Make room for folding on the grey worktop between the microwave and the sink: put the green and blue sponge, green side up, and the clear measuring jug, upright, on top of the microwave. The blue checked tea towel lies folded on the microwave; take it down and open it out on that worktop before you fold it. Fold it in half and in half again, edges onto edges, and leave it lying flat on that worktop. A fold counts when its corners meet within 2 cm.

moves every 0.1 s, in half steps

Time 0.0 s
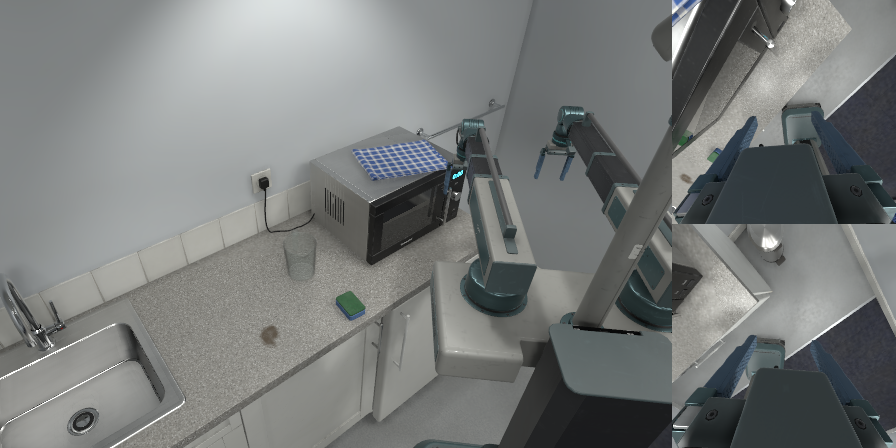C539 R699734599500600500599500488080e697671574 L611734575500600500599500488080e608671549

R499496498 L499496498
L491496491500498500500
L479496481499496498500
L463496467496494497500
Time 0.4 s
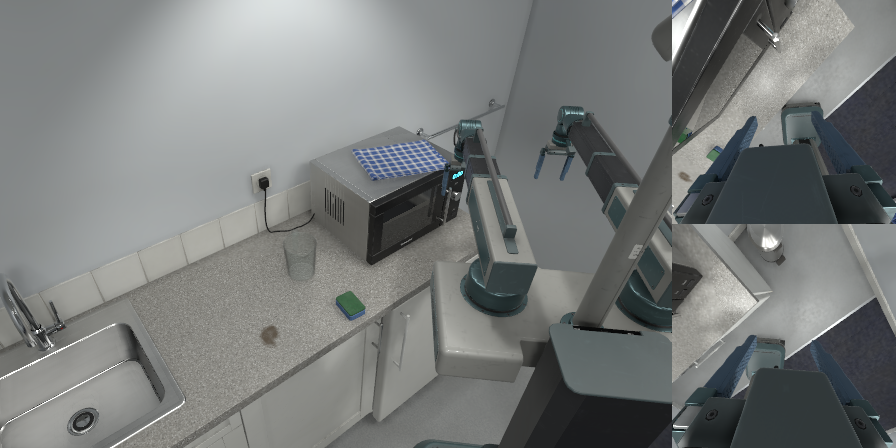C539 R699734599500600500599500488080e697671574 L609734574501600500599499490080e606671548

L445496454496490497500
L430496442495486496500
L418496432494484496500
L412496428492484497500
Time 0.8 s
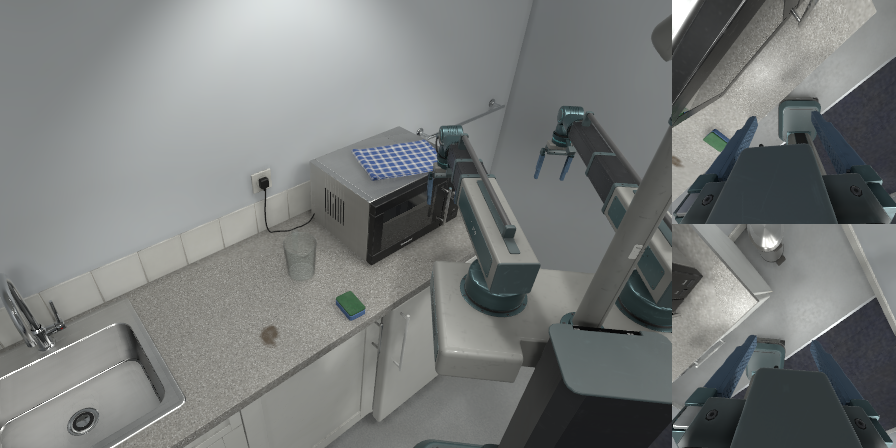C539 R699734599500600500599500488080e697671574 L592734560504600496600496501080e592671538

L409496427491484496500
L408494426491484496500
L408494426492484497500
R501496497 L406494427490482498500
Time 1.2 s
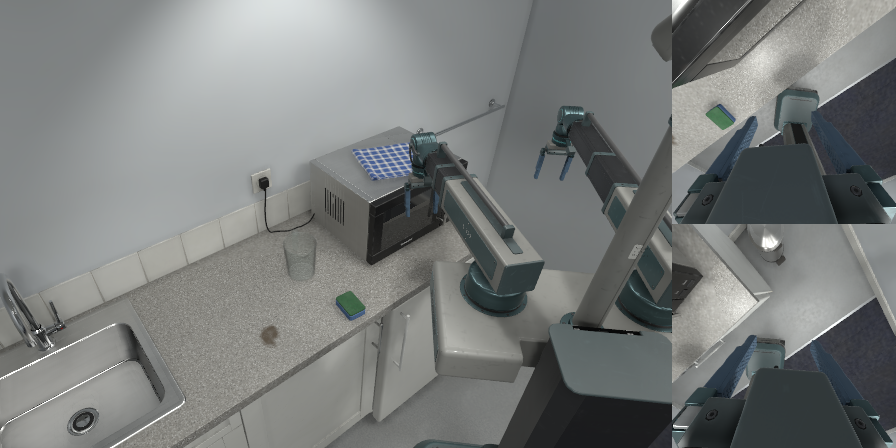C539 R699734599500600500599500488080e697671574 L571733543509599490599493514080e574671526

L407494428490482498500
L406494429490482498500
L405492427487480497500
L404492430486478498500
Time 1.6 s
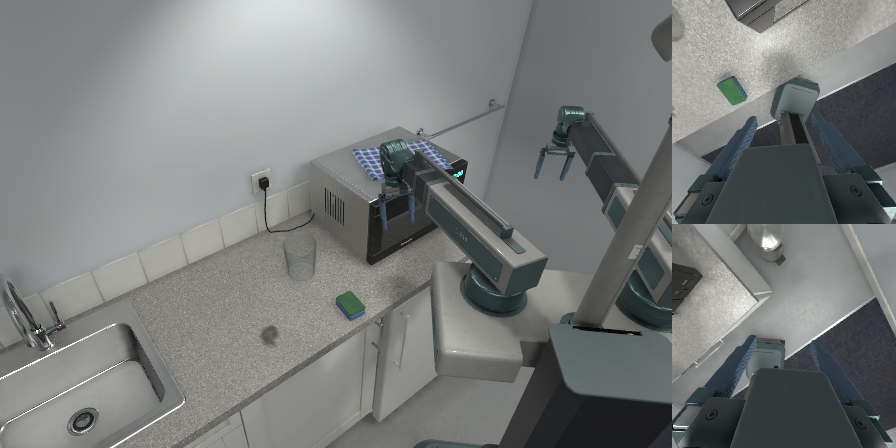C539 R699734599500600500599500488080e697671574 L550732528513598483595492530080e555671516

L402490435484478499500
L402490435482480500500
L403488437482480500500
L412488442485480501500
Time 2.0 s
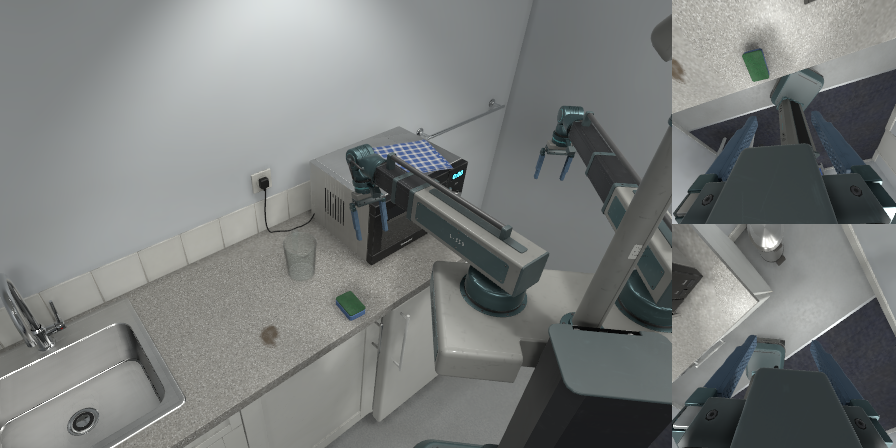C539 R699734599500600500599500488080e697671574 L528730514518595474589496545080e535671510

L423490450487482502500
L441490458489488501500
L459492472491492500500
L477494482494496501500
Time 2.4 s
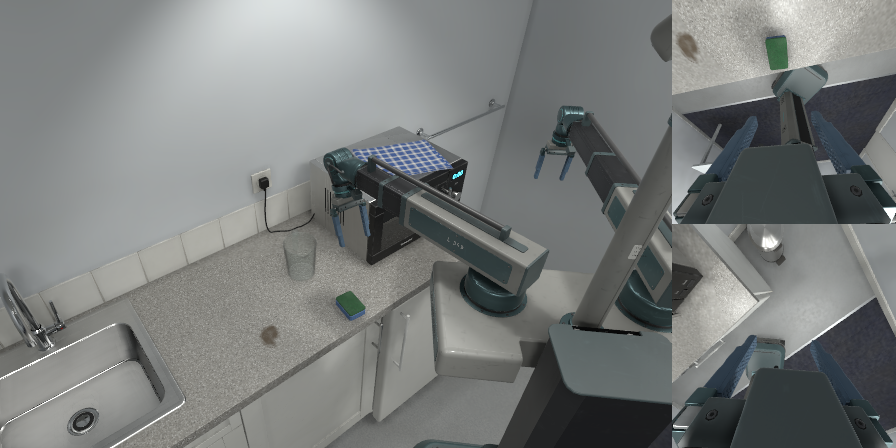C539 R698734599500600500599500488080e697671574 L517729506521593469584499553080e521671507

L491496491
hold
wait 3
L503498496
hold
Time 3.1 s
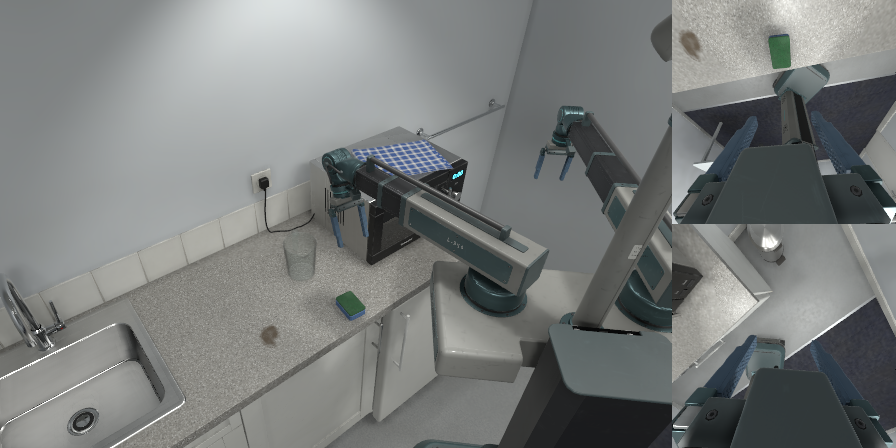C539 R698734599500600500599500488080e697671574 L516729506520593468585500553080e521671506

hold
hold
R501500497 L501500497
R501506497e500510500 L501508497e500510500
R501516497e500520500 L501516497e502520499
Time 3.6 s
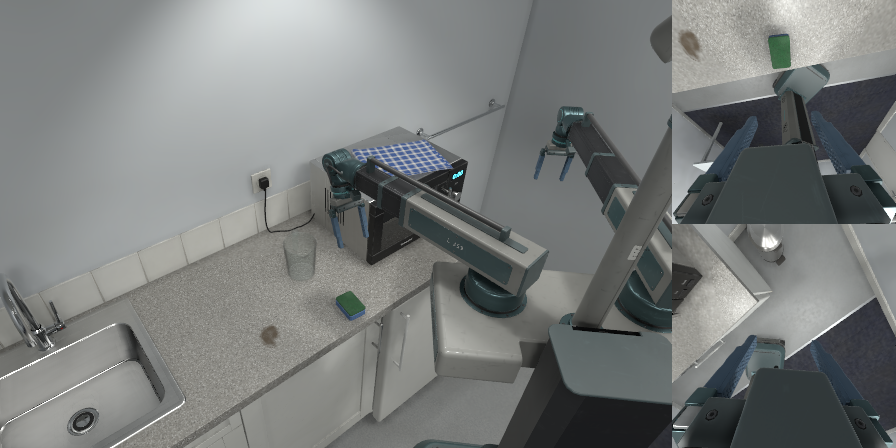C539 R699734599500600500599500488080e697672574 L516730505520593468585500553080e521672506

R501526497e500528500 L501526497e502528499
R501534497e500538500 L501536497e502538499
R501544497e500542500 L503544496e503542496
R501550497e500544500 L503550496e505544493
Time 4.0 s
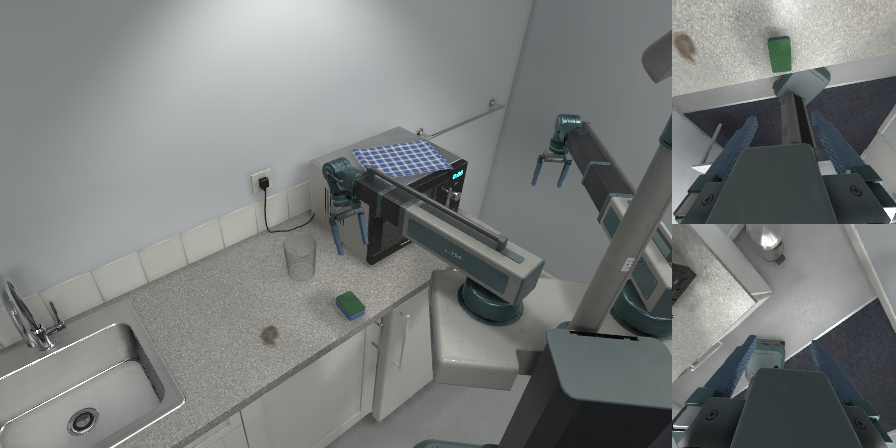C539 R699741599500600500599500488080e697680574 L516737506520593468585500553080e521680506

R501552497e500544500 L501552497e504544494
R501552497e500544500 L501552497e503544496
R501554497e500542500 L501552497e503542496
R501554497e500544500 L501550497e502544499
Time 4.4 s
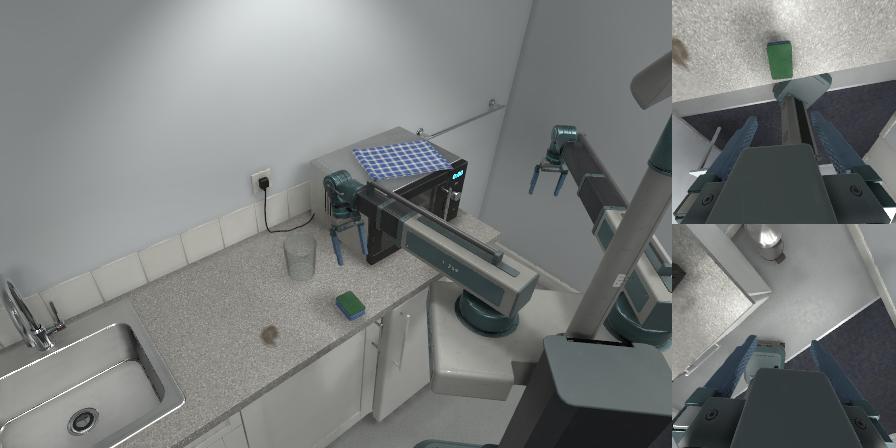C539 R699752599500600500599500488080e697690574 L516748505519593470585500553080e521690505

R501552497e500544500 L501550497e500544500
R501552497e500544500 L502550499e500544500
R501554497e500542500 L502552499e502542499
R501554497e500544500 L501552497e501544497
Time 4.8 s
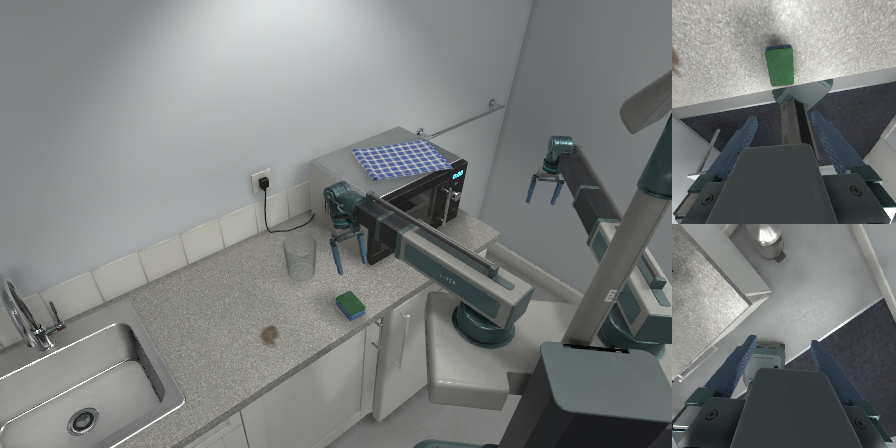C539 R698761599500600500599500488080e697700574 L516757506520593470585500553080e521700505

R502554499e500542500 L501552497e501542497
R502552499e500542500 L501550497e500542500
R501552497e500544500 L501550497e500544500
R501554497e500542500 L501550497e502542499
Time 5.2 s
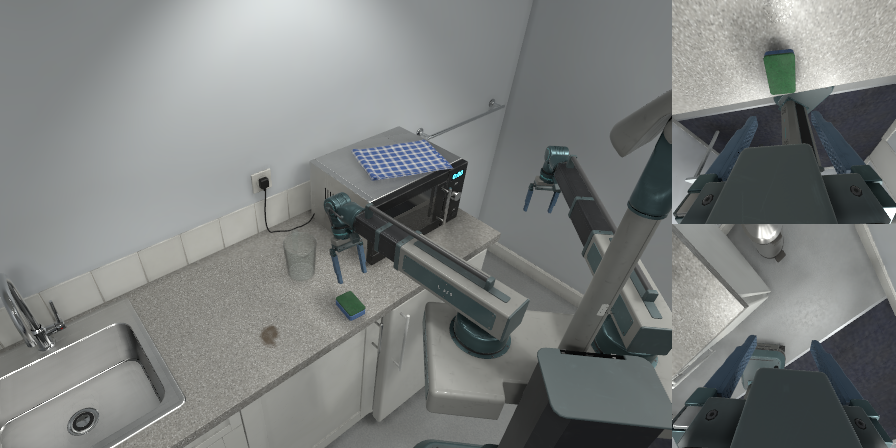C539 R699771599500600500599500488080e697710574 L516767505520593470585500553080e521710505

R501554497e500542500 L501552497e502542499
R501554497e500544500 L501550497e502544499
R501554497e500542500 L501550497e502542499
R501552497e500542500 L502550499e500542500
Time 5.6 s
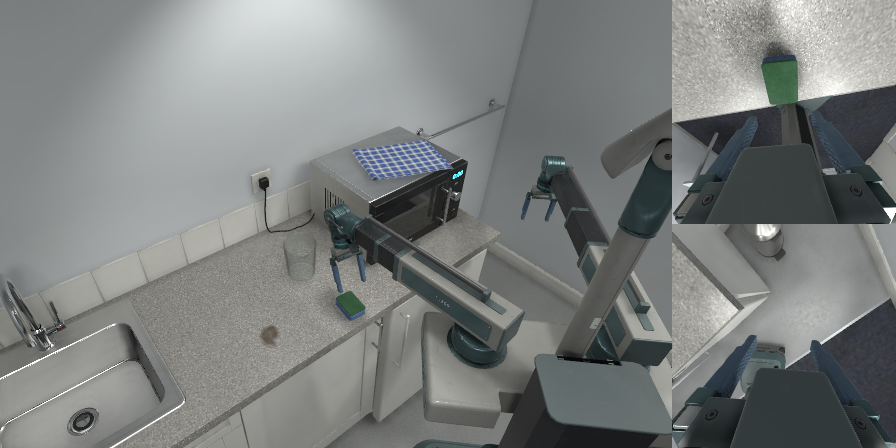C539 R699782599500600500599500488080e697720574 L516778505520593469585500553080e521720505

R501552497e500544500 L502550499e500544500
R502548499e500544500 L499546498e498544501
R500540500e500542500 L499538498e496542505
R499530498e500532500 L501528497e497532504
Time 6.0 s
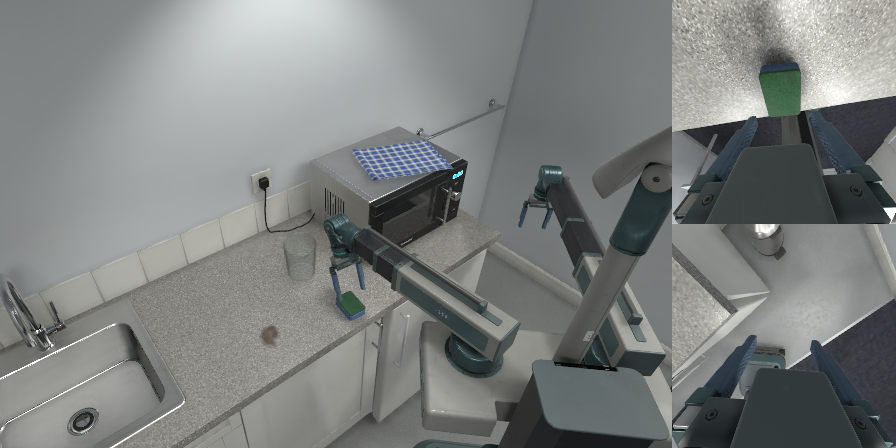C539 R699791599500600500599500488080e697729574 L516787505520593469585500553080e521729506

R501514497e499518498 L501514497e500518500
L501502497
R501496497
hold
hold
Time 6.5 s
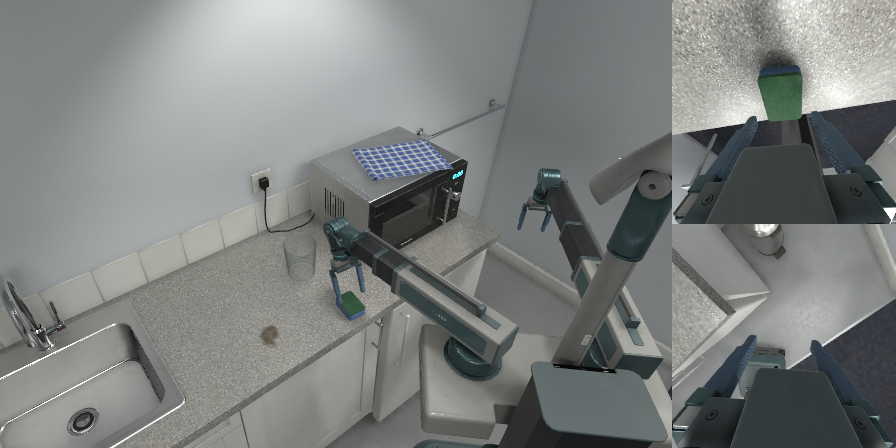C539 R698794599500600500599500488080e697732574 L516790505520593468585500553080e521732506

hold
R501502497e500506500 L502504499e502506499
R501516497e500520500 L502518499e502520499
R502534499e500534500 L501534497e502534499
R502544499e500544500 L501544497e503544496
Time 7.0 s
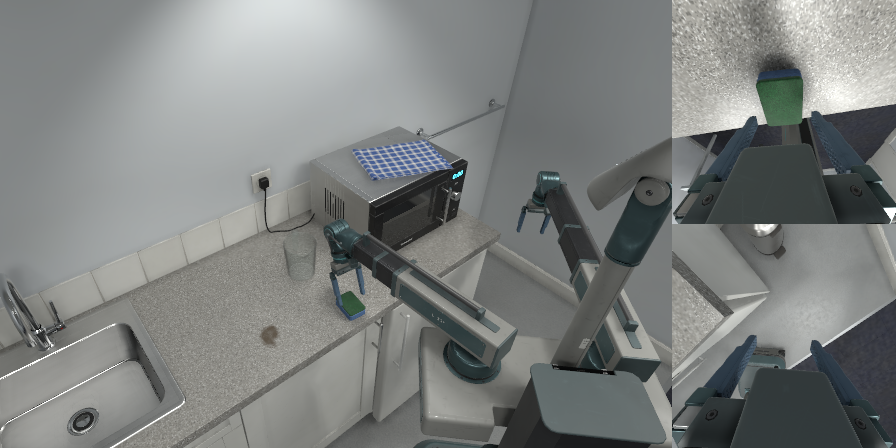C539 R699799599500600500599500488080e697736574 L516794505520593468585500553080e521736506

R501546497e500544500 L501548497e503544496
R501540497e500544500 L501542497e500544500
R501528497e500532500 L501528497e498532501
R501510497e500514500 Le500514500
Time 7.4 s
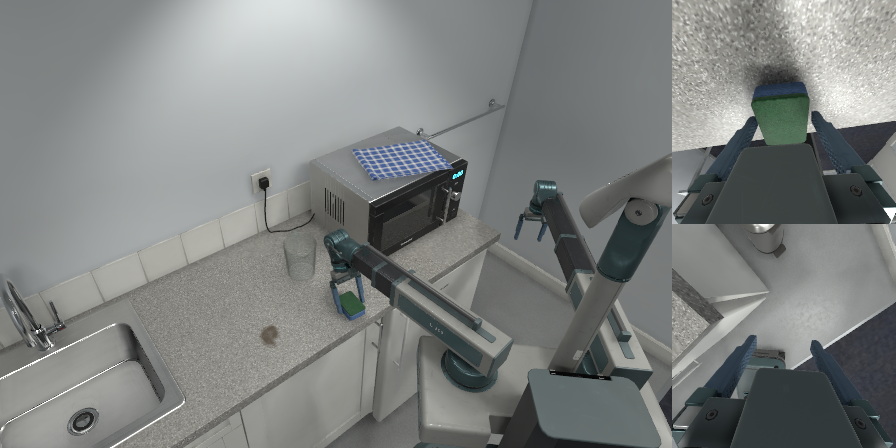C539 R699807599500600500599500488080e697745574 L516803505520593468585500553080e521745506

Re500502500 L501498497
hold
hold
L500498500500500500497
L502498499501498502500
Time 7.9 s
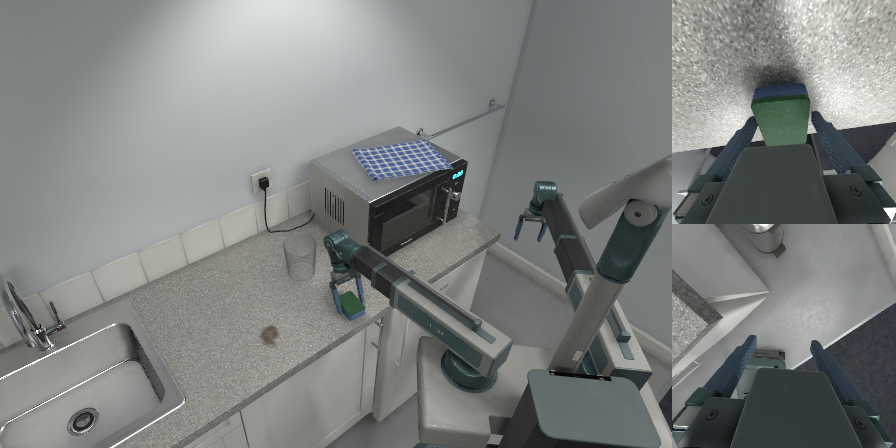C539 R699808599500600500599500488080e697745574 L516803505520593468585500553080e521745506

hold
L501496497500500500496
L499496498500500500500
L499498498500498500497
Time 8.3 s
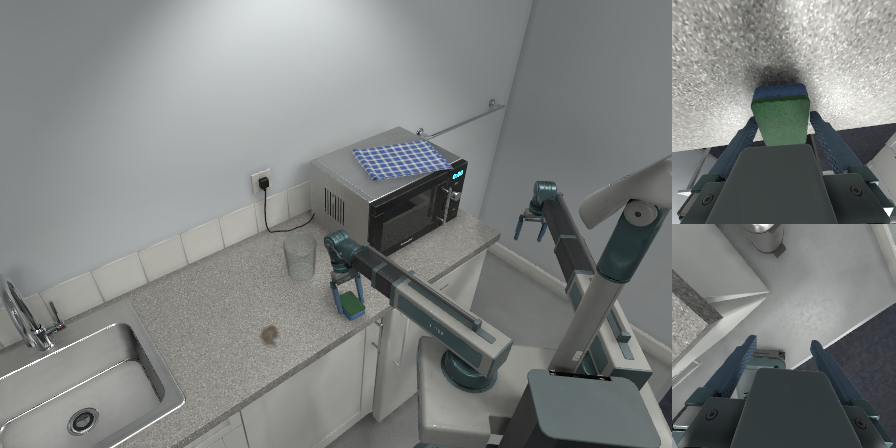C539 R699808599500600500599500488080e697745574 L516803505520593468584500554076e521745506

hold
L501496497500498500497
hold
L502498499500500500497
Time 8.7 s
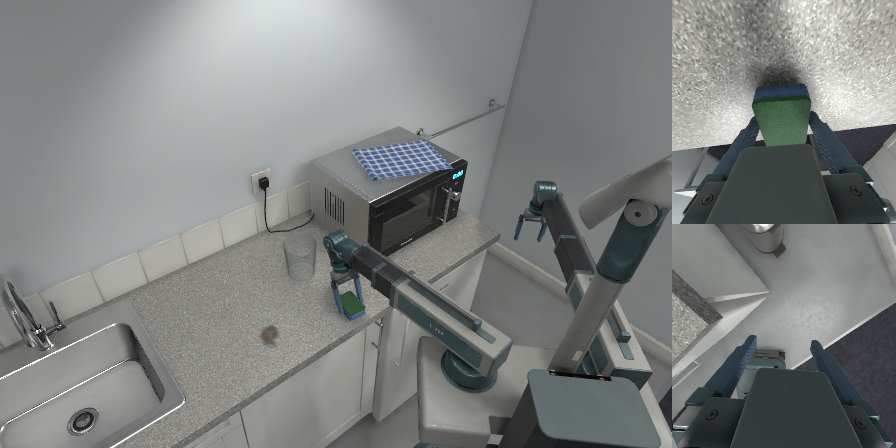C539 R699808599500600500599500488080e697745574 L516803505521593468583500555070e520745506

L502498499501500502500
L501498497501498502497
L501496497
L501496497500500500497
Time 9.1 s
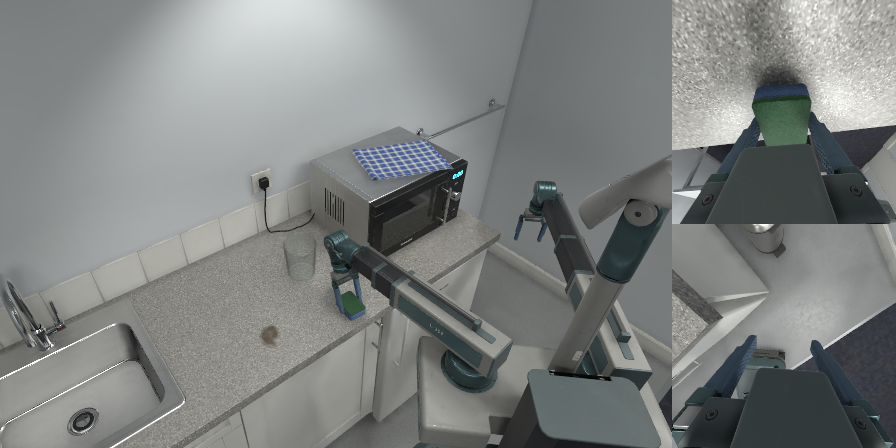C539 R699808599500600500599500488080e697745574 L516803505520593469583501556064e521745506

hold
L502496499500500500497
hold
L499496498500500500497
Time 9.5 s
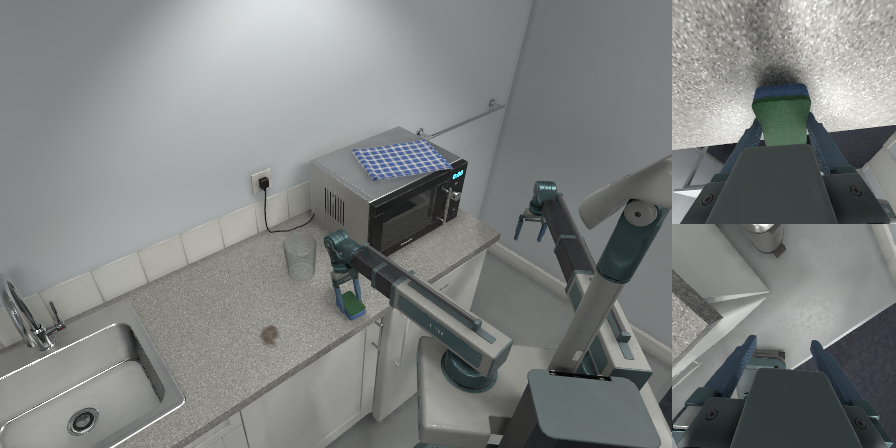C539 R699808599500600500599500488080e697745574 L516803505520593468583501556059e521745506

R500492500 L499492498
R500484500e500488500 L501486497500500500497e500488500
R501476497e500480500 L501476497e502480499
R501468497e500472500 L501468497500500500497e500472500
